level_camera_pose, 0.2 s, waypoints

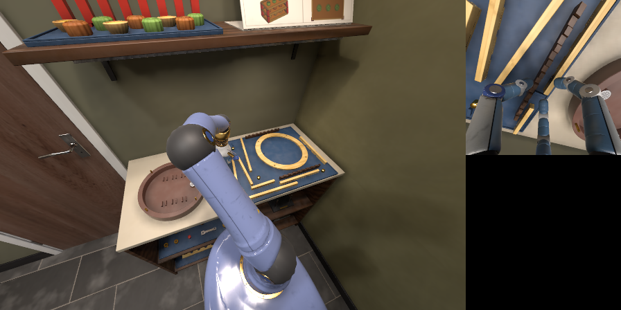R -58 615 510, -5 100 -2, -95 -5 -32, 40, tips 0 -28 146, 24 14 147, -24 14 146. Base. Camera 1529, 0 73 69, 100 0 0
R485654377495600498405495468040t500500500i500500500m500500500 B500500500

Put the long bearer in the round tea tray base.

R486657378495600498406495468040
